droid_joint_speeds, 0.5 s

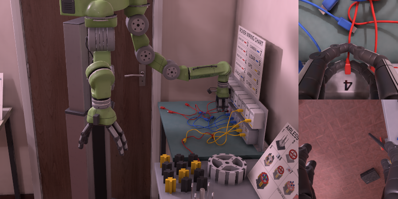R joints 63 5 88 23 111 158 44, 297 -617 297, 0 0 -100, 100 7 0, 126, tips 18 -74 147, 18 74 147, -18 74 147, -18 -74 147. L joints 29 14 30 51 39 -116 -55, 518 436 51, 2 1 -100, -43 90 0, 0, tips 18 3 144, 18 -4 145, -18 -12 146, -18 10 146. Torso joints 822. Base. Camera 847 -1629 918, -33 87 -37, 93 36 1

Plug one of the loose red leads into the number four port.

[0.00, 0.00, 0.00, 0.00, 0.00, 0.00, 0.00, 0.00, 0.000, 0.000, 0.000, 0.000, 0.000, 0.000, 0.000, 0.000, 0.000, 0.000, 0.000, 0.000, 0.00, 0.01, 0.00, -0.01, 0.00, 0.00, 0.00, 0.84, 0.000, 0.071, 0.032, 0.000, -0.092, 0.051, 0.000, -0.086, 0.048, 0.000, 0.090, 0.050, 0.000, 0.000, 0.000, 0.000]
